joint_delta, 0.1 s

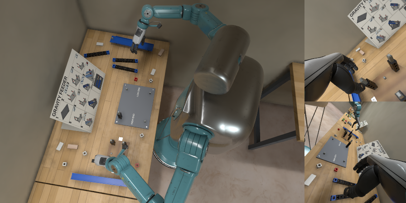R joints 55 53 -56 83 100 -68 -61, 482 -277 220, 0 0 -100, 22 98 0, 60, tips 15 9 125, 21 84 126, 4 84 125. L joints -14 58 -4 118 26 -58 47, 387 405 150, 0 0 -100, -98 -22 0, 44, tips 15 -17 125, 21 -77 125, 4 -77 125. Torso joints 404. Base. Camera 170 419 1282, 9 -35 -93, -93 -37 5

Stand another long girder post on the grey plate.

R500500500500500500500499t500500500i500501500m500500500 L499487491488485511498499t500500500i499500500m500500500
